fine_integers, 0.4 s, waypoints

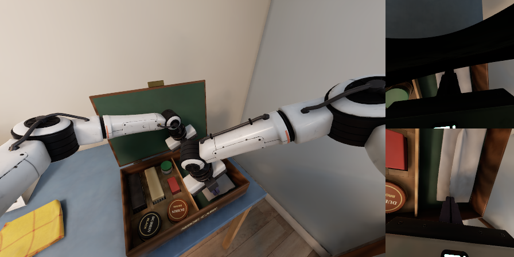R 432 -54 46, 20 -32 -93, 50 -78 37, 2. L 616 55 44, 26 -27 -93, 49 -79 36, 2. Base. Head 5 35. Camera 158 8 526, 82 7 -57, 9 -100 0
43211,-5360,4632,26584,7787,1481,197,61622,5508,4389,26809,7875,2521,216,0,0,0,880,6122

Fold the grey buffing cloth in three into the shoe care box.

42625,-4408,3553,26122,7640,1703,410,60921,6295,3465,26217,7700,2865,31,0,-3,-2,859,6120
